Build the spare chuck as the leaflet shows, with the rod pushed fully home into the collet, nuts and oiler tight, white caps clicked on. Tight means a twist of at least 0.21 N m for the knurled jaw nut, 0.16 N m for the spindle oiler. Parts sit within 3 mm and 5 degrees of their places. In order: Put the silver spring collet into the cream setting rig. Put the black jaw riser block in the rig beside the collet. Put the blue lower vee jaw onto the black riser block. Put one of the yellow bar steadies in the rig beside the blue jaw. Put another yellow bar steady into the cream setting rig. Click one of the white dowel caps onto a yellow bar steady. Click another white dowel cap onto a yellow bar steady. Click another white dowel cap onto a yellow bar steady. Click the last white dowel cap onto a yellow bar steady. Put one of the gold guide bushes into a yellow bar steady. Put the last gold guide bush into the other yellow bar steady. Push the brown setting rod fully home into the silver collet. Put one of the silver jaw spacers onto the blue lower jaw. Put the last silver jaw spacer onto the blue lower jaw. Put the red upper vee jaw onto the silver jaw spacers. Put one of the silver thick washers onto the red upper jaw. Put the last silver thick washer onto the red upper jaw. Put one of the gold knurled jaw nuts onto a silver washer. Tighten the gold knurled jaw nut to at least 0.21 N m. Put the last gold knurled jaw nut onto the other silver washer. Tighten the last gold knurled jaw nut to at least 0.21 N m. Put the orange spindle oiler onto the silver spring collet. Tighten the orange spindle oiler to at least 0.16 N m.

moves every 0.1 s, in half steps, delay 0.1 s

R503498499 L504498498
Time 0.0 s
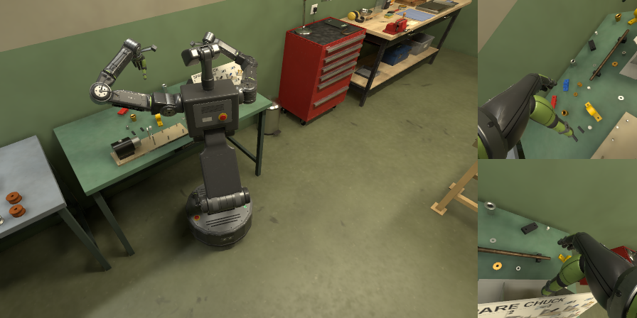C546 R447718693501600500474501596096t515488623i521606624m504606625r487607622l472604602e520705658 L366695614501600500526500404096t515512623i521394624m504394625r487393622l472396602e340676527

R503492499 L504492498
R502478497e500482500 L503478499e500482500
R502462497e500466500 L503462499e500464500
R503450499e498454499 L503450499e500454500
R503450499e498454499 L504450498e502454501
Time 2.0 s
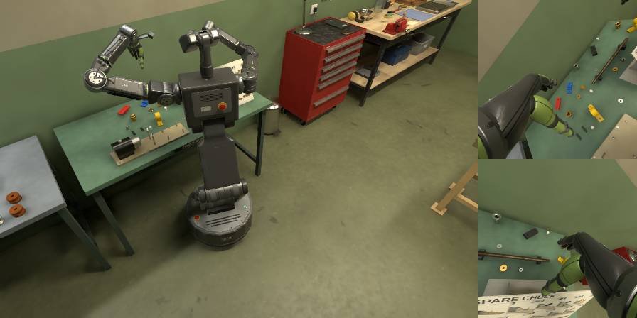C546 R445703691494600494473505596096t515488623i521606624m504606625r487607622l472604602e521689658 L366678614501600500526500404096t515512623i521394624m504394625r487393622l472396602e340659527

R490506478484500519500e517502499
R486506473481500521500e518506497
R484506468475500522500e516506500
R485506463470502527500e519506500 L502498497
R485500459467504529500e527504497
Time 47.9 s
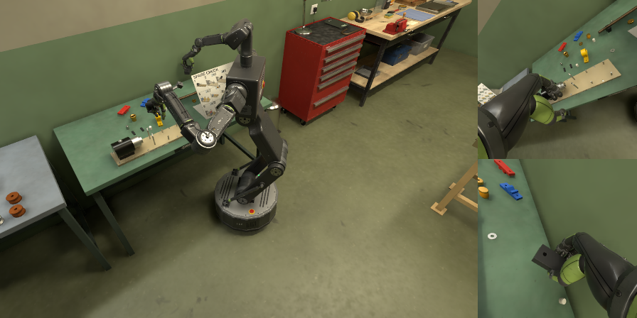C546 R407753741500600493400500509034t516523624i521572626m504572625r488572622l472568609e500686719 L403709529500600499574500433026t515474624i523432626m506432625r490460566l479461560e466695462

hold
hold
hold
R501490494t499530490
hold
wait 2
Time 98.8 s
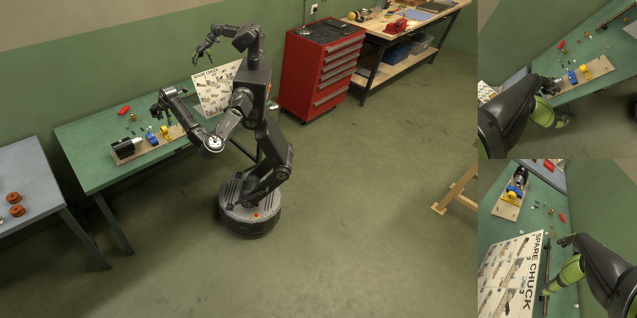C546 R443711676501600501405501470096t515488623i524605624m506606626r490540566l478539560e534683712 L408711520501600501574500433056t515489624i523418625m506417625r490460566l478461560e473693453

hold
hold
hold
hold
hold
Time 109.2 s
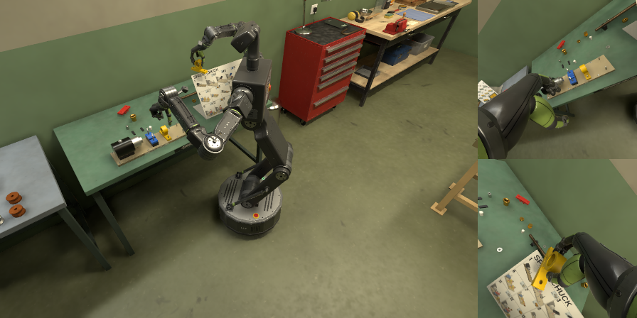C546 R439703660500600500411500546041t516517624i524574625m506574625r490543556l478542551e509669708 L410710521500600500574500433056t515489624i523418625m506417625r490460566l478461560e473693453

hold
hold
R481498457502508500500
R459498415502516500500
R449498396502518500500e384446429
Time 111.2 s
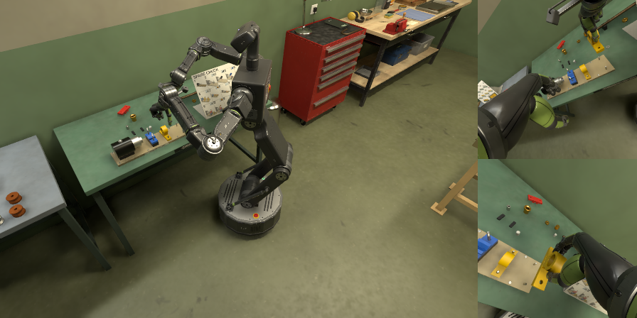C546 R406735594500600501439500579041t516517624i524573625m507574625r490543556l478542551e451673643 L410710521500600500574500433056t515489624i523418625m506417625r490460566l478461560e473693453

R506604501e485590497
R507600503e492592500 Le500498500
R505584503e497582497
R505568505e501558496
R503532503 Le500500500
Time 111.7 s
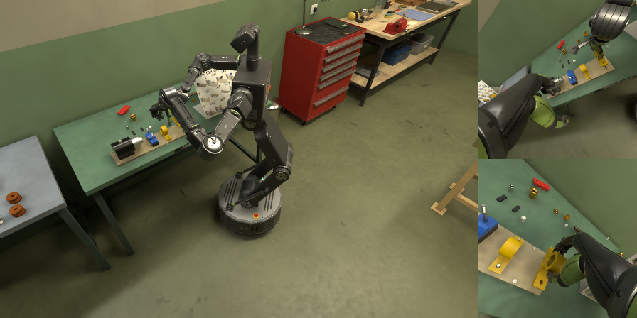C546 R406761594500600500439500579041t516517624i524573625m507574625r490543556l478542551e449694644 L410710521500600500574500433056t515489624i523418625m506417625r490460566l478461560e474692453

hold
hold
hold
hold
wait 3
R505496503
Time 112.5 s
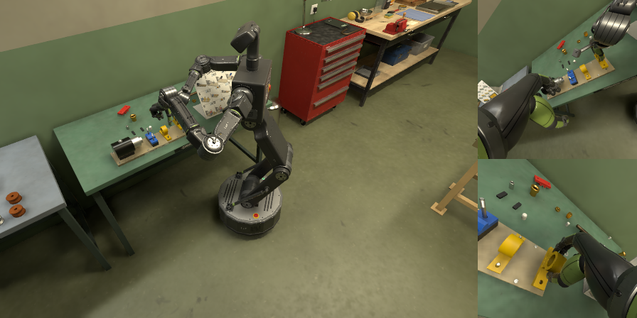C546 R406762594500600500439500579041t516517624i524573625m507574625r490543556l478542551e449695644 L410710521500600500574500433056t515489624i523418625m506417625r490460566l478461560e473693453

hold
hold
hold
R502498502
R505502503500498502500
R507506505498496502500
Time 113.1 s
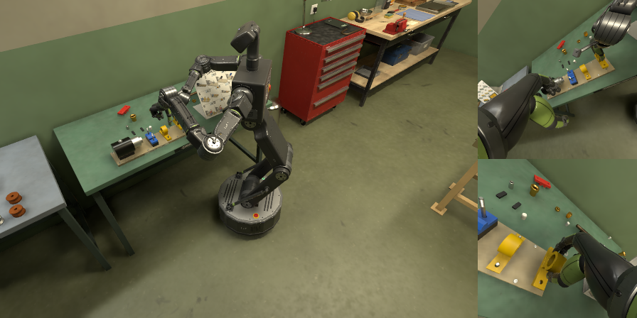C546 R407763595500600500438499579041t516517624i524573625m507574625r490543556l478542551e449696644 L410710521500600500574500433056t515489624i523418625m506417625r490460566l478461560e473693453

R507506505498496500500
R507506503
R504506501
R502508500
R502508500
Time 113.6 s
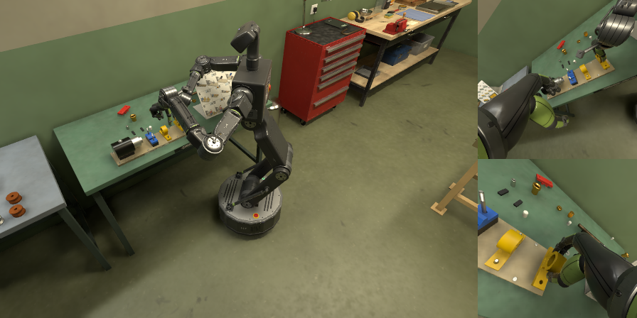C546 R407766595500600500437500578041t516517624i524573625m507574625r490543556l478542551e449697645 L410710521500600500574500433056t515489624i523418625m506417625r490460566l478461560e473693453

R502506502
R503506503
R503508503
R502508502
R502508502
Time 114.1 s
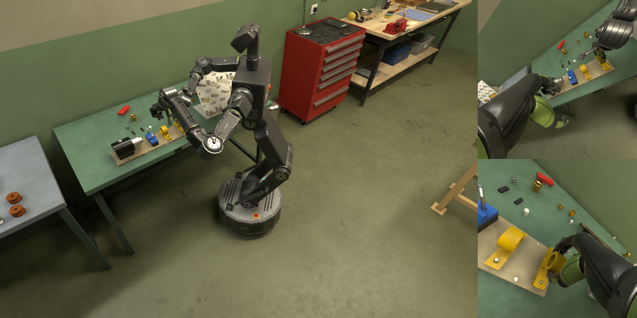C546 R407769595500600500437500578041t516517624i524573625m507574625r490543556l478542551e449699645 L410710521500600500574500433056t515489624i523418625m506417625r490460566l478461560e473693453

R502508502
R502508502e498498492
R502506502e498498492
R502502502
Rm499487495
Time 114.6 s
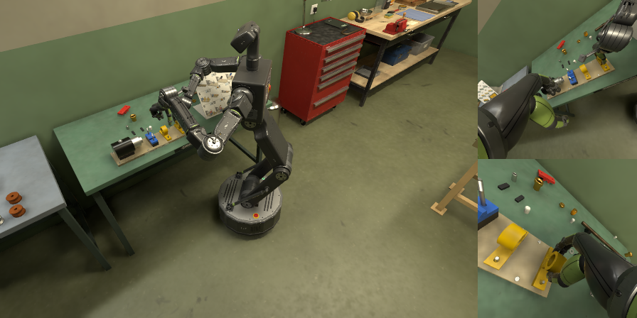C546 R407771595500600500437500578041t516517624i524573625m507573625r490543556l478542551e449700644 L410710521500600500574500433056t515489624i523418625m506417625r490460566l478461560e473693453

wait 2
R505500503t501514498i499493499m500493498
Rt501500500i500500501m500500501
Rt500498500i500502500m500502500
R502500502t500496500i500504500m500504500
R502500502t499494500i500507500m500507500r500499502l500499501
Ri500506500r500497503l500500503
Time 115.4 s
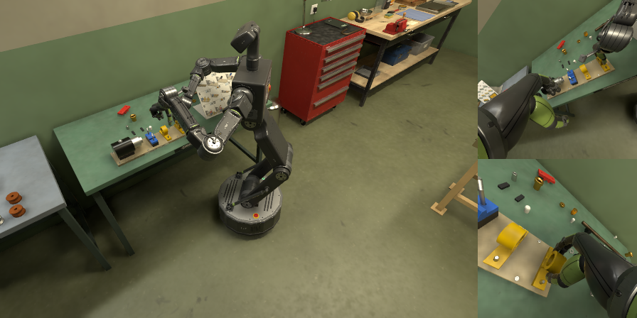C546 R408772595500600500437500578048t516513625i524577626m507577625r490543556l478542551e449700644 L410710521500600500574500433056t515489624i523418625m506417625r490460566l478461560e473693453

Rt499498500r500498506l500499503
Rr500499504l501498506
R502480502t499501500r500500503
R502450502r500500502l500500503
R506424507500498500500r500500502l500500502
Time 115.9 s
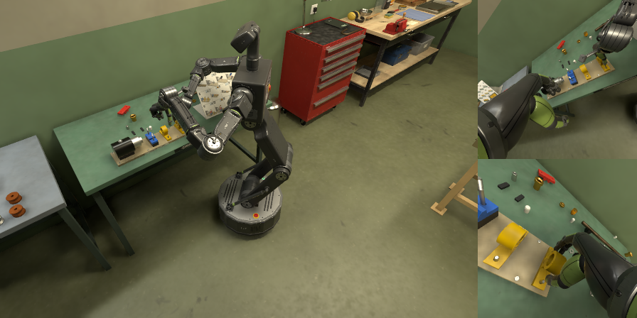C546 R408769595500600500437500578056t515511625i524582626m507582625r490540562l479539558e449697645 L410710521500600500574500433056t515489624i523418625m506417625r490460566l478461560e473693453

R510410518500492500500r500500502
R514402528500488500500r500500502e507438541 Le500502500
R517398533500488500500r500500502e511434543
R517396533500486500500e516440544
R517396533500486500500e522434546
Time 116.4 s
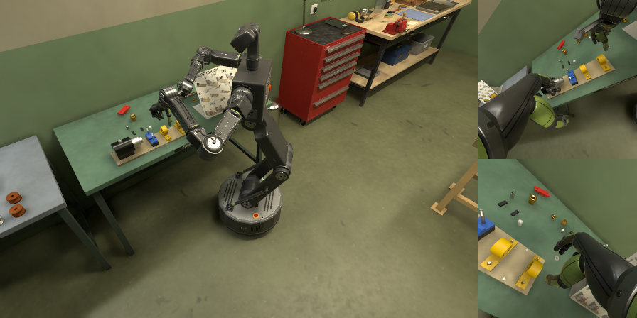C546 R410743601499600500430500572056t515511625i524582626m507582625r490540566l478539559e452682657 L410710521500600500574500433056t515489624i523418625m506417625r490460566l478461560e473693453

R518396535500486498500e529418541
R518398535500486498500e535418538
R518396535500486500500e543416536
R520396535500486500500e546426535
R524404544500482500500e549450547
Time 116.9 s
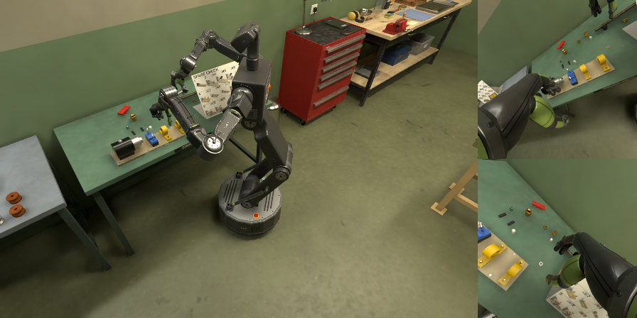C546 R414715610499600499421500562056t515511625i524582626m507582625r490540566l478539559e463659668 L410710521500600500574500433056t515489624i523418625m506417625r490460566l478461560e473693453

R529418557500476500500
R529440567500474500500
R528468565502474500500
R530488563502474500500
R530496563500472500500
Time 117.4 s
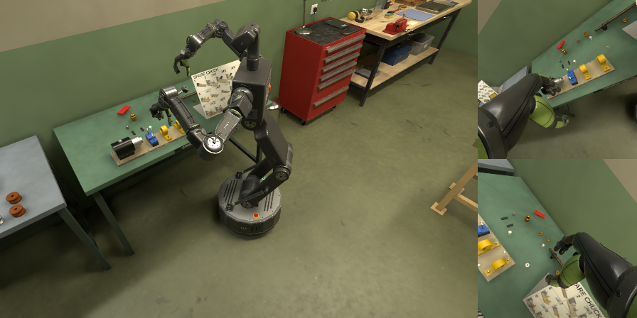C546 R422699628499600500408499540056t515511625i524582626m507582625r490540566l478539559e478658687 L410710521500600500574500433056t515489624i523418625m506417625r490460566l478461560e473693453

R531498567500468500500
R533498569500466500500
R532498565500466500500
R526500556500470500500
R523500548500472500500
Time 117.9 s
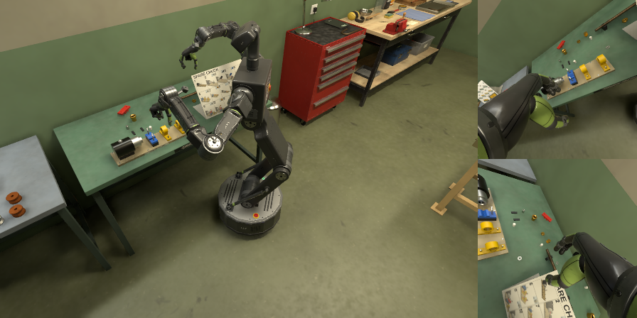C546 R429699643499600500401499513056t515511625i524582626m507582625r490540566l478539559e498669704 L410710521500600500574500433056t515489624i523418625m506417625r490460566l478461560e473693453

R522500546502472500500
R527506558502470500500
R534516574500468498500
R541524585500468500500
R542536589500474500500
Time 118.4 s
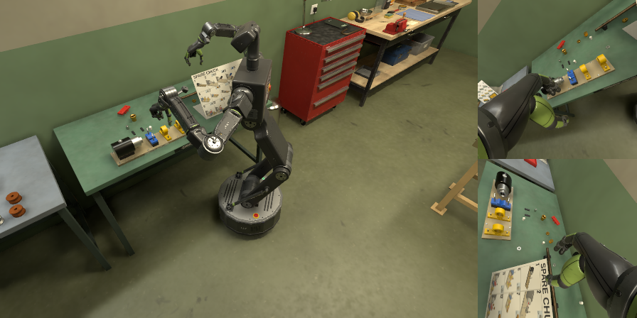C546 R438703662500600500402500482056t515511625i524582626m507582625r490540566l478539559e518680712 L410710521500600500574500433056t515489624i523418625m506417625r490460566l478461560e473693453

R538540582500480500500
R531534567500484500500
R521522542500490500500
R510508516
R502500502
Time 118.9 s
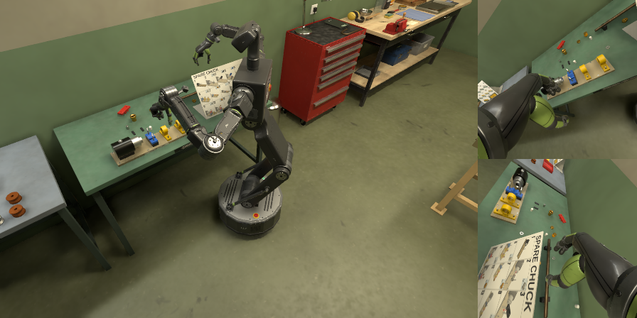C546 R445710677500600499405500470056t515511625i524582626m507582625r490540566l478539559e533686712 L410710521500600500574500433056t515489624i523418625m506417625r490460566l478461560e473693453

R502498498502500500500
hold
Lt500501500i500499500m500501500
Lt500505501i498493501m500511497
Lt500514501i495485501m499526482
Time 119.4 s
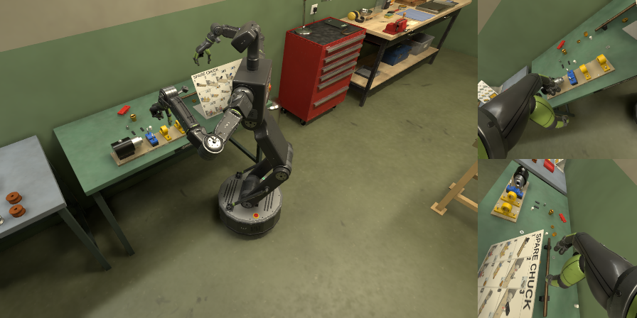C546 R445710677500600500405500470056t515511625i524582626m507582625r490540566l478539559e533686712 L410710521500600500574500433057t515489624i523417626m506418625r490460566l478461560e473693453

Lt500519499i494484499m500533464
Lt500517498i494486497m501525461
Lm501512473
hold
Lm500501494
